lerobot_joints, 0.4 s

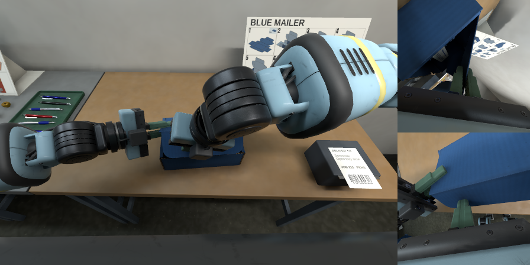R joints 121 23 -91 127 73 -73 107, 395 25 991, 30 35 -89, 6 -94 -35, 0. L joints 89 59 -81 128 49 -15 143, 465 67 979, 43 -86 -29, 56 0 83, 7. Torso joints 418. Base. Head -1 52. Camera 183 -1 1317, 61 -1 -79, -1 -100 0
{"right_j1.pos": 121.5, "right_j2.pos": 22.8, "right_j3.pos": -90.5, "right_j4.pos": 126.6, "right_j5.pos": 72.7, "right_j6.pos": -72.7, "right_j7.pos": 107.3, "right_grip.pos": 0, "left_j1.pos": 88.6, "left_j2.pos": 58.7, "left_j3.pos": -81.4, "left_j4.pos": 128.2, "left_j5.pos": 48.8, "left_j6.pos": -14.8, "left_j7.pos": 142.6, "left_grip.pos": 7, "t1.pos": 417.5, "forward.pos": 0.0, "left.pos": 0.0, "turn_left.pos": 0.0, "pan.pos": -0.7, "tilt.pos": 52.2}

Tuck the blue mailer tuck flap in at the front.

{"right_j1.pos": 120.3, "right_j2.pos": 23.0, "right_j3.pos": -91.4, "right_j4.pos": 123.9, "right_j5.pos": 71.5, "right_j6.pos": -71.6, "right_j7.pos": 104.8, "right_grip.pos": 0, "left_j1.pos": 88.9, "left_j2.pos": 58.9, "left_j3.pos": -81.9, "left_j4.pos": 128.5, "left_j5.pos": 49.5, "left_j6.pos": -14.1, "left_j7.pos": 142.3, "left_grip.pos": 4, "t1.pos": 417.6, "forward.pos": 0.0, "left.pos": 0.0, "turn_left.pos": 0.0, "pan.pos": -0.7, "tilt.pos": 52.2}
